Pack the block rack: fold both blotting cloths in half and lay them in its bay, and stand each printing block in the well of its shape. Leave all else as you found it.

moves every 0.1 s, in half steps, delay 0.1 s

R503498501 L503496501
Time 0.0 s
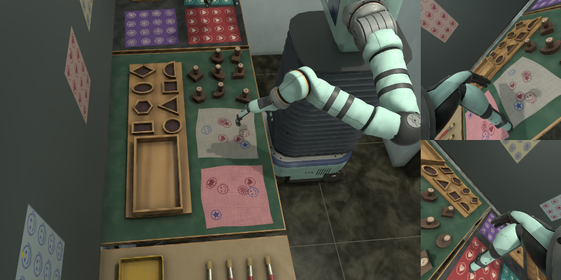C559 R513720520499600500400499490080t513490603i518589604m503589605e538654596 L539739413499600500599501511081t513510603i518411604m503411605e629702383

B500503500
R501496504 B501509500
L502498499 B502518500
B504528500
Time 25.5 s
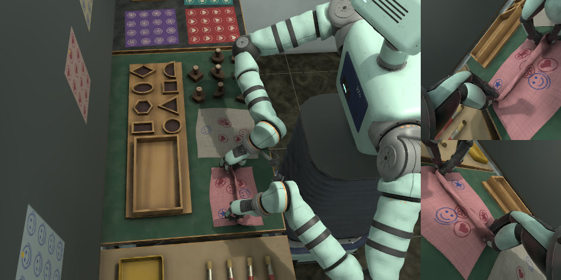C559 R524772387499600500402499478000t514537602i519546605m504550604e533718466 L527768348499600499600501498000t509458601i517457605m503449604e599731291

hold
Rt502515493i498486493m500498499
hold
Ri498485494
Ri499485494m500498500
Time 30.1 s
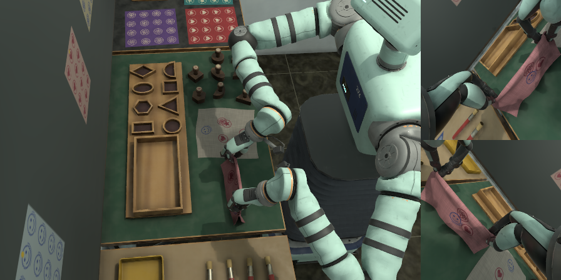C559 R524753387499600500402499478000t507539602i516544605m503551604e529708466 L527750348499600499600501498000t507459601i515457605m503449604e593721288

R503466501 L503468501
R501474502 L501474504t508486494
R501484502 L503484503
R501490502 L503490501
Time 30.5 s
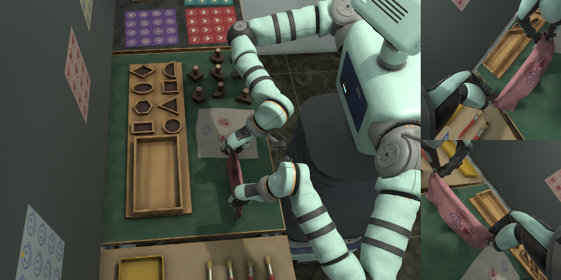C559 R524746386499600500402499478000t507539602i516544605m503551604e528703465 L527743348499600499600501498000t507459601i515457605m503449604e590717287

hold
hold
hold
hold
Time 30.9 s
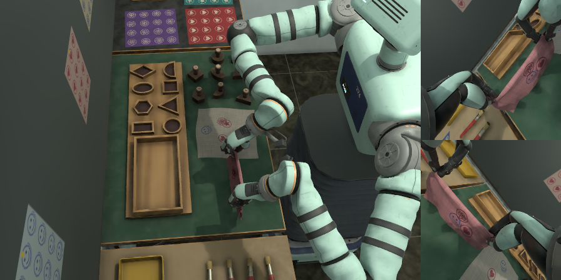C559 R523745386499600500402499478000t507539602i516544605m503551604e528703465 L528743348499600499600501498000t506459601i515456605m502449605e590716286

hold
hold
hold
hold
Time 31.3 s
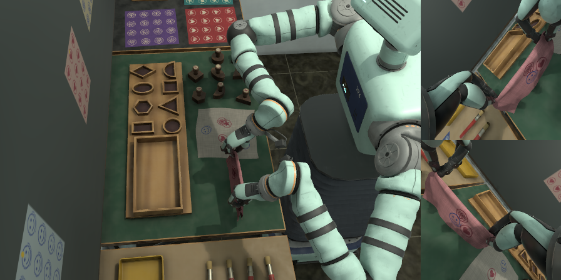C559 R523745386499600500402499478000t507539602i516544605m503551604e528703465 L528743348499600499600501498000t506459601i515456605m503449605e590716286

hold
hold
hold
R493494505 L493492505499500503500
